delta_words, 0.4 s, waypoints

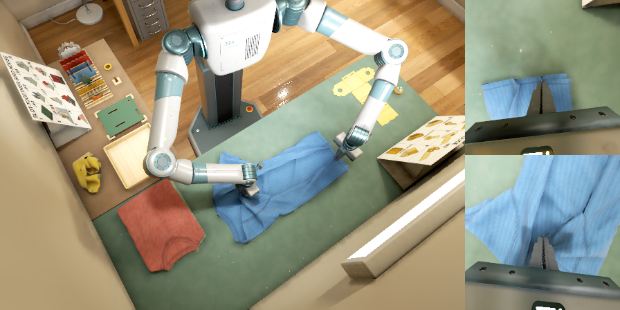R 66 1415 360, 0 100 0, 59 0 -81, 3. L 520 1421 527, 0 100 0, 59 0 -81, 2. Base. Camera 1452, 1 94 35, 100 -1 0

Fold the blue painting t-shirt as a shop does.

R right 8 up 29 near 17 tipaway 0 close 3 L right 5 up 12 near 5 tipaway 0 close 2 B500500500
